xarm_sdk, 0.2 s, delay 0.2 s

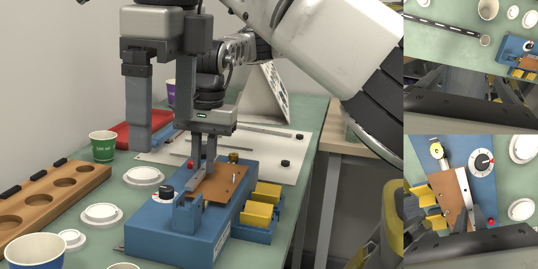R 366 35 916, 0 0 -100, 100 0 0, 15. L 302 394 1112, 0 0 -100, 0 -100 0, 110. Base. Camera 122 837 1261, 28 -90 -32, -95 -31 4
right.set_servo_cartesian([366.3, 35.3, 915.7, -180.0, 0.1, 90.2])
right.set_gripper_position(118)
left.set_servo_cartesian([302.4, 393.5, 1112.2, 179.9, 0.0, 0.1])
left.set_gripper_position(850)
base.move(0.0, 0.0, 0.0)

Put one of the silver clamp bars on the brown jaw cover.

right.set_servo_cartesian([366.0, 34.3, 910.5, -180.0, 0.1, 90.2])
right.set_gripper_position(3)
left.set_servo_cartesian([302.6, 393.3, 1112.3, 179.9, 0.0, 0.1])
